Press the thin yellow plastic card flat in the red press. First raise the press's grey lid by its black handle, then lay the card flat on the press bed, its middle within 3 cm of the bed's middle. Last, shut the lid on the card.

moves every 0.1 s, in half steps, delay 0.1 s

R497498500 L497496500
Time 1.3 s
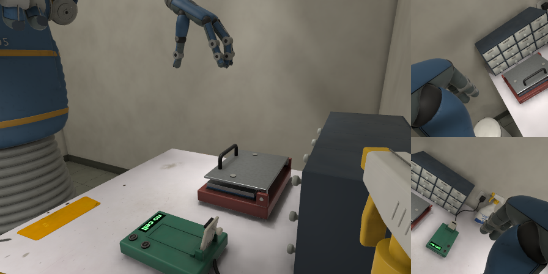C517 R420485355500600500587500450154t526483696i537667699m507668700r478668694e320341404 L494503476500600500413500550154t526517696i537333698m507332700r478331694e409351531

Lt511494502i500495498m500498500
Lt559458501i503476489m500486498r499494498
Lt592411480i506455473m500464493r498481493
R496496498 Lt580372447i509447461m501446481r494454477
Lt517364426i507464470m501443468r494454474
Lt473402441m501469479r494463473
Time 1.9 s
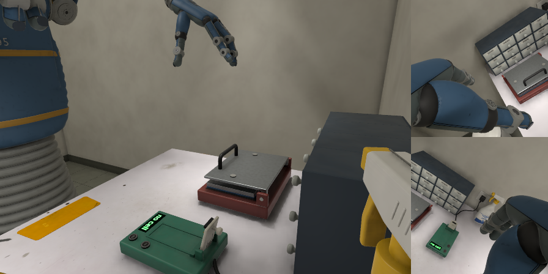C517 R421485355500600500587500450154t526483696i537667699m507668700r478668694e320342404 L494503476500600500413500550098t629409664i544287672m507284687r474297679e409351531

Lt470455473i501491491m500484485r497486487
Lt483489496i501494494
Lt495507512i502508506m500541526r501520516
Lt487518522i504522519m500632524r506595532
Lt474528525i504532524m501669461r510655486
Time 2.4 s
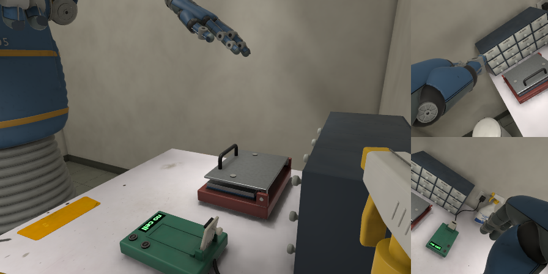C517 R421484355500600500587500450154t526483696i537667699m507668700r478668694e320341404 L494503476500600500413500550034t596343629i547282667m508285686r471287671e409351531

Lt462528518i502534521m502622412r510636420
Lm501543417r505566405
Lt486507502i500515507
Lt497504500m500499488
Lt500503501
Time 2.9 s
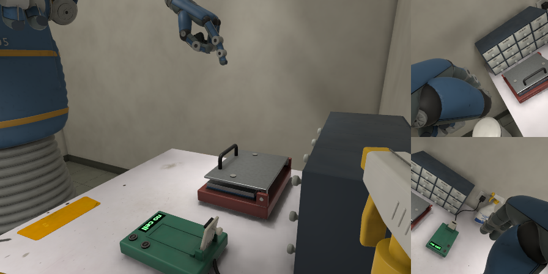C517 R420484355500600500587500450154t526483696i537667699m507668700r478668694e320341404 L494503476500600500413500550000t556373651i550321692m509436607r482440598e409351530

L494512490496500495500t500503500
L492534475492500491500
L486566456486502483500
L485594442481502477500
L481610432477504473500
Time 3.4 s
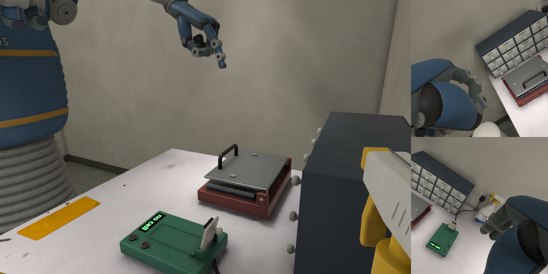C517 R420484355500600500587500450154t526483696i537667699m507668700r478668694e320342404 L494508472504600496413505550000t556376651i550324693m509436603r482440595e412354528

L480620427474504472500
L480622427474504472500
L480624427474504472500
L480622427474504472500
L480622427472504474500
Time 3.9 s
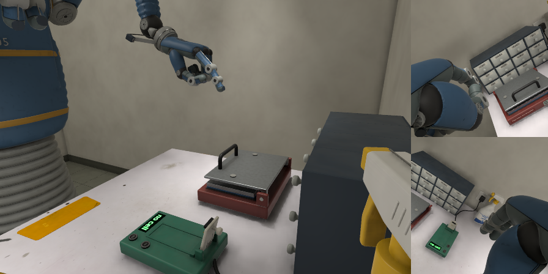C517 R421484355500600500587500450154t526483696i537667699m507668700r478668694e320341404 L493534456524595479419532549000t556376651i550324693m509436603r482440595e435382514

L482620426472504474500
L482622426472504474500
L483622428473504471500
L482622429473504471500
L481614435475504474500
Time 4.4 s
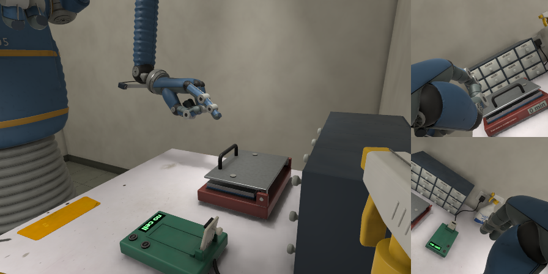C517 R420484355500600500587500450154t526483696i537667699m507668700r478668694e320341404 L491555441539585463427552544000t556376651i550324693m509436603r482440595e446413504

L482594445479502478500
L486566459484502485500
L491536477
hold
L497502497499500498500
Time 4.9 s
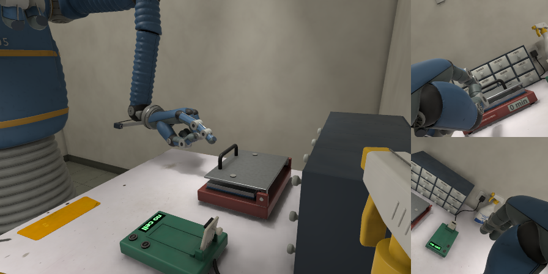C517 R420484355500600500587500450154t526483696i537667699m507668700r478668694e319341404 L489573430549572452436568537000t556376651i550324693m509436603r482440595e447445497

hold
hold
R486498480 L512512492497500497500
R473498460 L527526485496500495500
R462498440 L539538478496500493500
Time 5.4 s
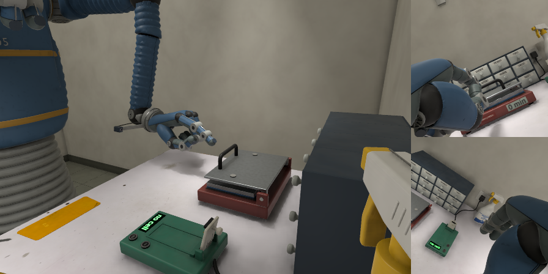C517 R419484353500600500587500450154t526483696i537667699m507668700r478668694e319341402 L491575429550571451437569536000t556376651i550324693m509436603r482440595e447448496

R457498431 L542540475496500493500
R459498433 L542532475496500493500
R464498442 L542520478
R475496464 L537506479
R484496482 L534496481497500497500
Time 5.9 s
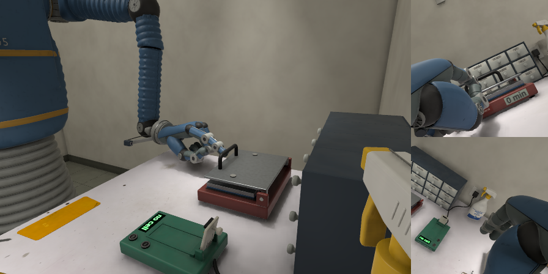C517 R412485340500600501587500450154t526483696i537667699m507668700r478668694e312341390 L500582424553568449440572534000t556376651i550324693m509436603r482440595e445458495

L528482484499500498500
L522468489500500500500
L519456489500500503500
L524444488501502507500i500495498
L530428483503502513500i500492497
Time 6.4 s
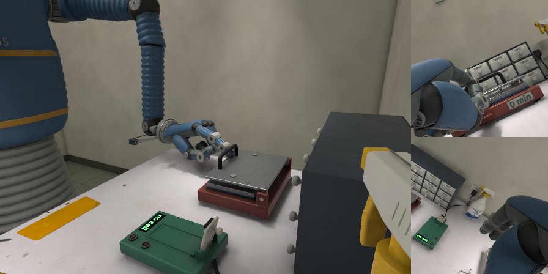C517 R411485339500600500587500450154t526483696i537667699m507668700r478668694e312341389 L504579422552568449440572535000t556376651i550335697m509436603r482440595e446456495

L537412479507502520500i500490497
L543404477512502529500i500487496
L546404477515502537500i500483495
L547404475517502541500i500482494
L549406474519502544500i500481493
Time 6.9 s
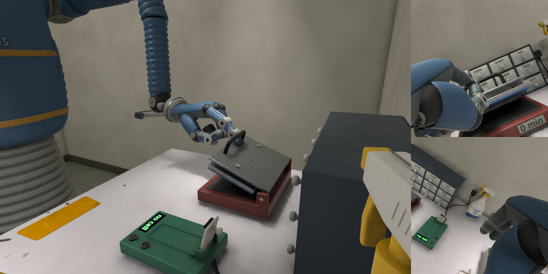C517 R411485339500600500587500450154t526483696i537667699m507668700r478668694e312341390 L510564418537580452430558541000t556376651i549335697m509436603r482440595e447430499

L550410473522500547500i500481493
L553412473523498546500i501479491
L555414472525498545500i501480491
L558418472526498543500i501484492
L561420469525496542500
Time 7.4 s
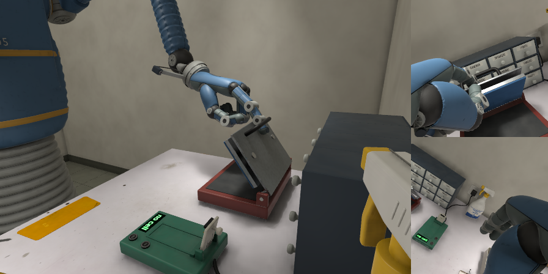C517 R411485339500600500587500450154t526483696i537667699m507668700r478668694e312341390 L517552413512593465418529549000t556376651i550319691m509436603r482440595e445412502

L562424468522496539500i501490495
L562432468520496536500
L562440468517496530500
L559458471514498522500i501498499
L555476472506498513500i501500500
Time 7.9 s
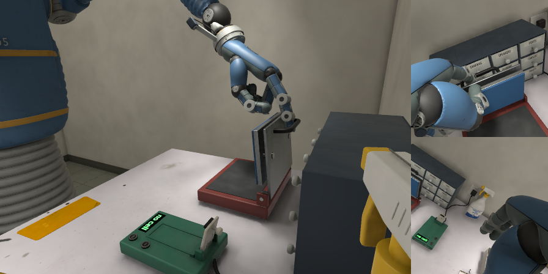C517 R411485339500600500587500450154t526483696i537667699m507668700r478668694e312341390 L528541408483597482414494551000t556376651i550314688m509436603r482440595e445412502

L549494474502498506500i501502501
L545502475498496501500i501502501
L534490481499498498500i501499500
L519472489i501499500
L512448492i500499500
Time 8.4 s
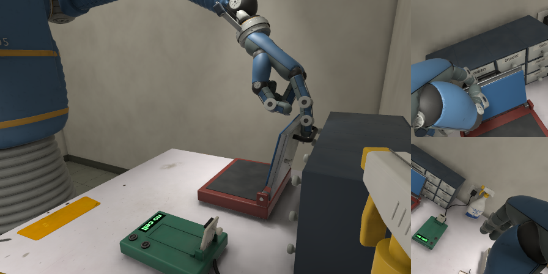C517 R411485339500600500587500450154t526483696i537667699m507668700r478668694e312341390 L537539403475596487415484550000t556376651i550322692m509436603r482440595e446431495

L509428495i501498499
L492424499494498492500
L465442506495498494500i500502501
L442464510495500494500i499503502
L424482515495500494500
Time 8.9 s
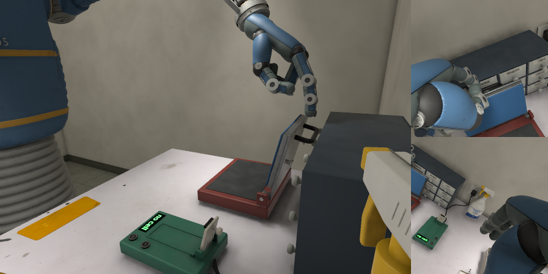C517 R411485339500600500587500450154t526483696i537667699m507668700r478668694e311341390 L535527402479596484414490549000t556376651i551322693m509436603r482440595e444417498

L409496517495500494500
L406506519496500495500i500501500
L415510517497502497500
L438508513
L464504507500502503500
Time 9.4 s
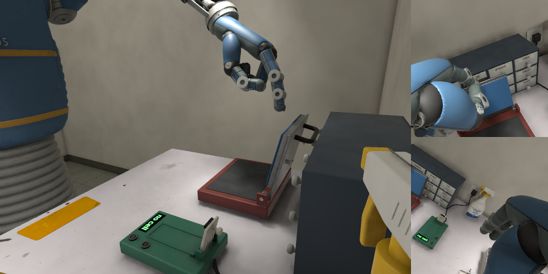C517 R411485339500600500587500450154t526483696i537667699m507668700r478668694e312341390 L520528405485597479413497549000t556376651i550324693m509436603r482440595e440400501

hold
L493500501
hold
hold
hold
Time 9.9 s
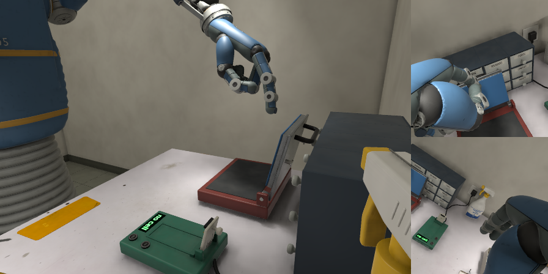C517 R411485339500600500587500450154t526483696i537667699m507668700r478668694e312341390 L517529405483596479413496550000t556376651i550324693m509436603r482440595e439398502

hold
R496494501 L497494503
L494492502
R496492501
R497494503
hold
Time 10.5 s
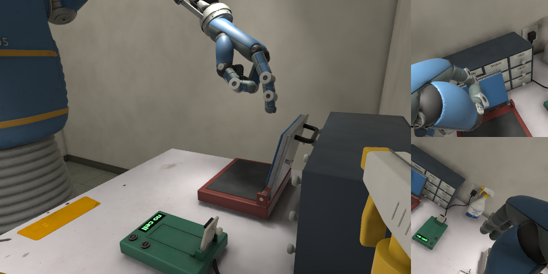C517 R411484339500600500587500450154t526483696i537667699m507668700r478668694e311341390 L517528405483596480413495550000t556376651i550324693m509436603r482440595e439397502

hold
hold
Lt500502503i499500500
Lt498521523i493502501m500499502r500499500
Lt491559544i488505503m501498508r500498503
Lt483602546i484509505m501499509r500498507
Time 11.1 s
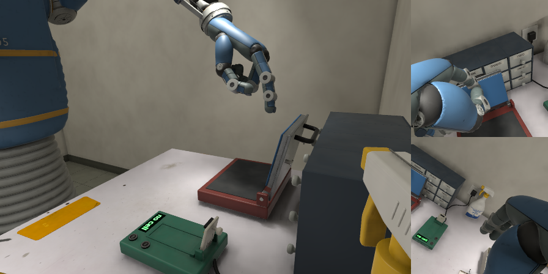C517 R411484339500600500587500450154t526483696i537667699m507668700r478668694e311341390 L516528405483596480413495550000t555387665i546325694m509435604r482440595e439397502

Lt479605526i488507504m501497512r500497510
Lt480573505i489505501m501496510
Lt487542494r500498505
Lt493523494m500498503
Lr500499501
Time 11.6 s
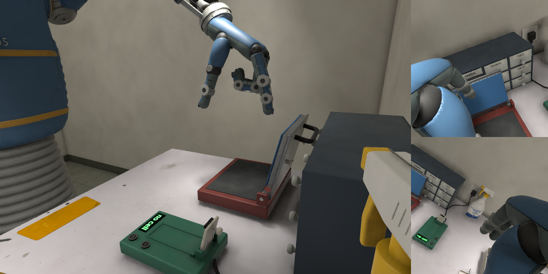C517 R411484339500600500587500450154t526483696i537667699m507668700r478668694e311341390 L516528405483596480413495550100t529508699i527333697m511431620r482436606e439397502

hold
hold
hold
L474506494t499488502i499513503
L449516486t499481502i499520503
L417528476i500518502
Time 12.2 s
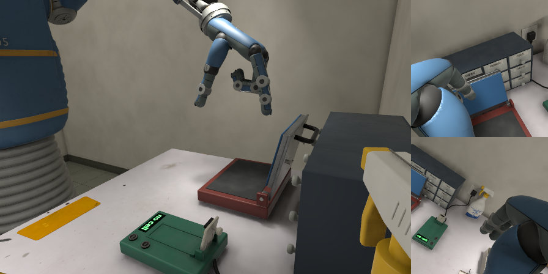C517 R411484339500600500587500450154t526483696i537667699m507668700r478668694e311341390 L514529404483596479413495550093t526507698i526345700m511430620r482435607e438396501

L398536469t500489500i500511500
R496496501 L389540466t500490500i500509500
L386542465t500488500i500510500
L386540465t500489500i500510500
L385542467t500490500i500510500
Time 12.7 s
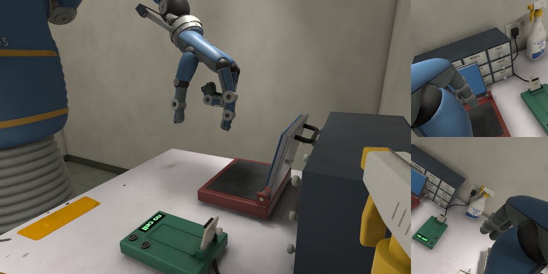C517 R411484339500600500587500450154t526483696i537667699m507668700r478668694e311341390 L493537397484596479413496549065t526488698i526364700m511430620r482435607e428391487

L386542465t500491500i500510500
L386540465t500491500i500511498
L388540467t500491498i501511490
L386540468t501491493i500505495
L386542468t502491488i502504491
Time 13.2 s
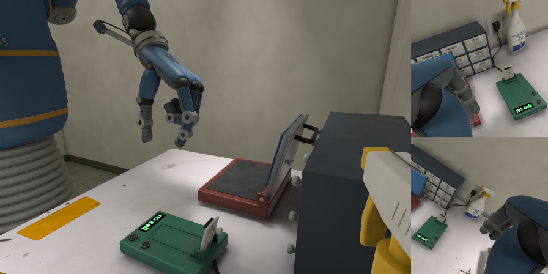C517 R411484339500600500587500450154t526483696i537667699m507668700r478668694e311341390 L470546390484596479413496549042t527473696i527381693m511430620r482435607e415391471

L386542465t501495500i501506500m500500498r500500498
L386542465t499506506i501502495m500499500r500500499
L386542465t500503503i500499498r500500501e438530437
L388542467t501498492i500498497m500500501r500500501e461532454
L392542469e485534470
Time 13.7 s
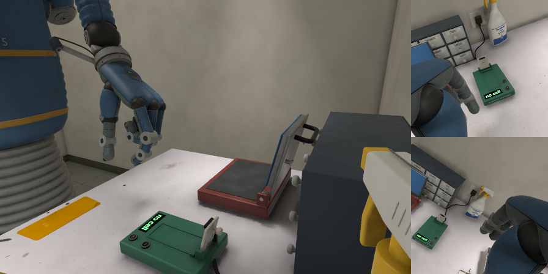C517 R411484339500600500587500450154t526483696i537667699m507668700r478668694e311341390 L447555382484596479413496549038t528470693i528383688m511429620r482435607e401394458

L397544472t500492496i501506498m500501498r500500498e506540482
L407544474t499499497i500499500m500501500r500500499e515544487
L417546476i500499500m500500501r500500501e522552489
L424548478m500500501r500500501e525556489
L432548482e526558491
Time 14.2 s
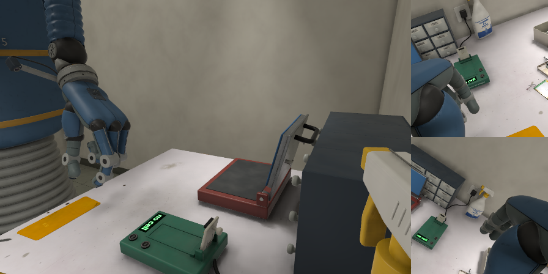C517 R411484339500600500587500450154t526483696i537667699m507668700r478668694e312341391 L429565376484597480413496549034t528467686i528383688m511430620r482435607e401401454

L437548485e532564494
L445544484e531562497
L453538488e534562500
L468526493e525544502
Le518528503
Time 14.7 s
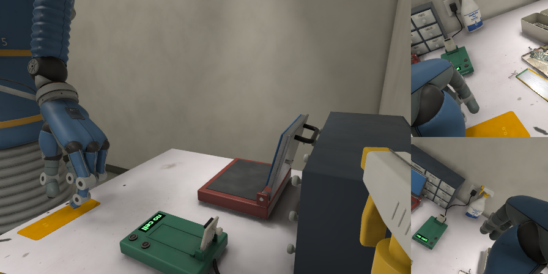C517 R411484339500600500587500450154t526483696i537667699m507668700r478668694e312341390 L419573373484597480413496549034t528467686i528383688m511430620r482435607e405410453

hold
L497498503
hold
hold
L500496503500500500500
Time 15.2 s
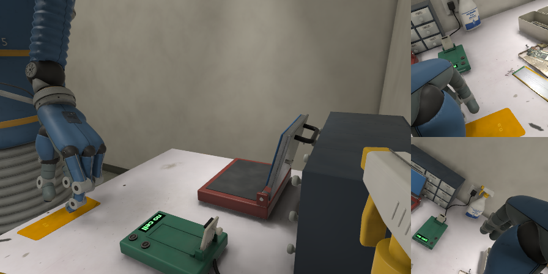C517 R411484339500600500587500450154t526483696i537667699m507668700r478668694e312341391 L417575373483596480413495550034t528467686i528383688m511430620r482435607e407412454

L500500503e504512499
L500514503e520530504
L497530503e535550510
L497536503e540558513
L498536504e537558513
L500532506e534556513
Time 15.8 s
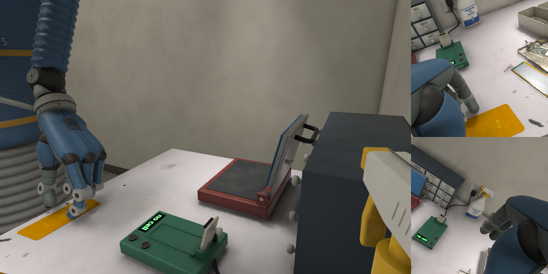C517 R411484339500600500587500450154t526483696i537667699m507668700r478668694e312341390 L417580373483597480413495550034t528467686i528383688m511430620r482435607e412419455

L498528504e529548512
L495524504i499497502e518540506
L495524504e513536502
Lt500500501
L494524505t500500501i499495503
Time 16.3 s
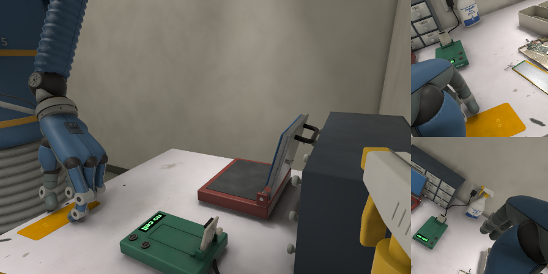C517 R410484339500600500587500450154t526483696i537667699m507668700r478668694e312341390 L418581372484597480413496550034t528468686i529385686m511430620r482435607e415422457

hold
Lt499499501i498493503
Lt501494494i501501493
Lt501493490i501502492
hold
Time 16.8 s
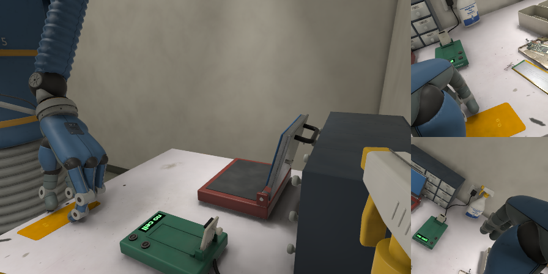C517 R411484339500600500587500450154t526483696i537667699m507668700r478668694e312341390 L417582373483597480413495550031t530465681i530385681m511430620r482435607e416423458

Lt499497499i500501501
Lt498497504i500504502m500500498r500500498
Lt498494504i500505502m500501495r500500495
L497506505t498493502i500505500m500501495
R500498503 L498502504m500501495r500500495e510514505
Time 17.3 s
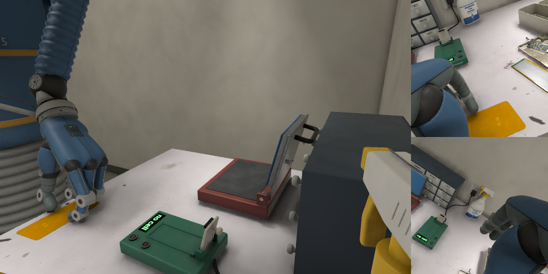C517 R411484339500600500587500450154t526483696i537667699m507668700r478668694e312341390 L417582373483596480413495549033t530467682i529386681m511431616r482435603e416424458

L498494504m500500495r500500495e513510510
L498486504i501505499m500500495e521512516
L497480505t499495499m500500495r500499496e520504517
L497474505m500500495r500499496e522502520
L497470503m500500495r500499496e522500520
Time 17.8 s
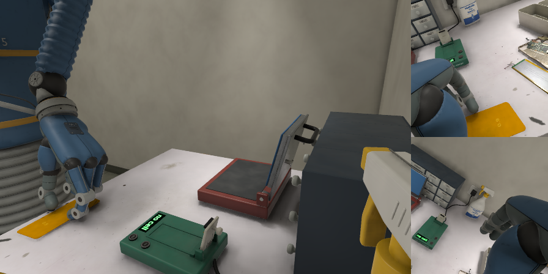C517 R411484339500600500587500450154t526483696i537667699m507668700r478668694e311341390 L417580373483597480413495550031t529466683i530386681m511431608r482434596e419423461

L498470501m500500495r500499496e520496520
L498476501m500499496r500499497e516498515
Lm500498498r500498497e511504509
hold
Lm500498499r500498499
